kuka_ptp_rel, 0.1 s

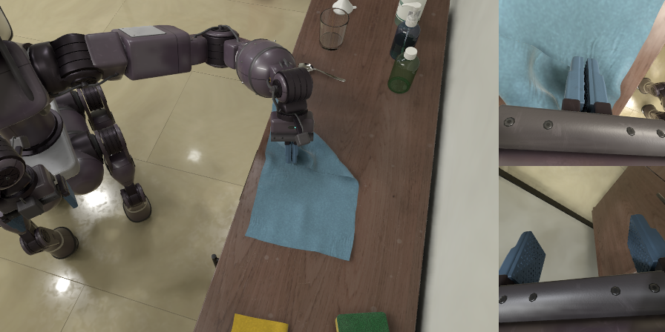R joints 135 35 -54 112 -83 112 -72, 587 75 956, 0 0 -100, 0 100 0, 94. L joints 25 74 49 98 -94 90 -27, 657 597 846, 40 -22 -89, -49 -87 0, 2. Torso joints 11. Camera 1108 295 1691, -48 20 -85, 47 88 -5

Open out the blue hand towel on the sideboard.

L: PTP_REL {A1 -0.02, A2 0.04, A3 0.12, A4 -0.08, A5 0.04, A6 0.09, A7 -0.06}
L: GRIP(4.7)
